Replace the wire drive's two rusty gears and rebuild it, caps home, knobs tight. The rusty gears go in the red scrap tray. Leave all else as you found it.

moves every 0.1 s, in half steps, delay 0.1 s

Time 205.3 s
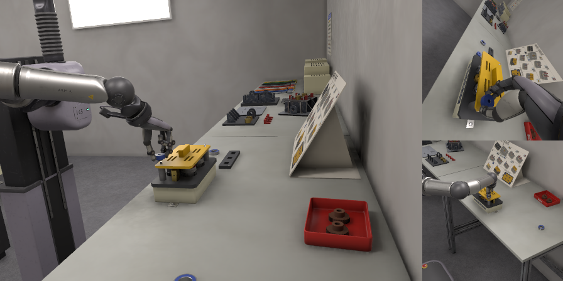C514 R461558467499600501571500571020t512522604i521554606m505555605r492535547e374501436

R502514504499504502500
R501514503499532502500
R499508502499562502500
R498500503498586499500
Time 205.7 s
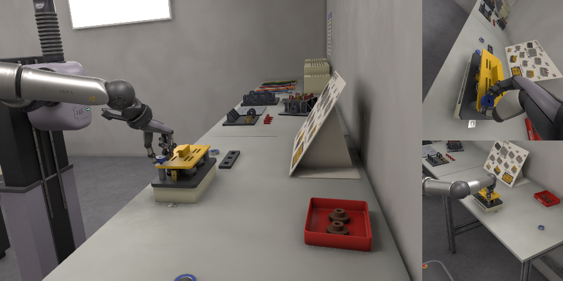C514 R461560467498600500576501564020t512521604i521554606m505555605r492535547e374501436

R498500503500596500500
R498500503500598500500e496466509
R501500503501590498500e507480507
R501496503499564497500i497488496r500501499
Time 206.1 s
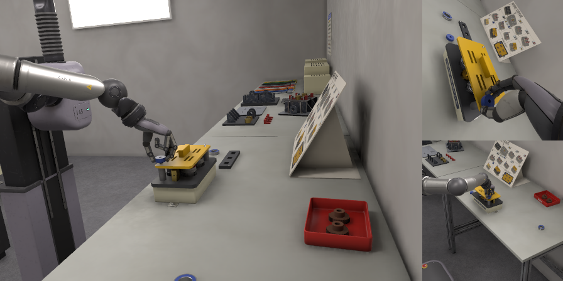C514 R461560467498600501599501511020t511522604i521554606m505556605r492535547e372495438

R501494503
R499494502
hold
R499494502
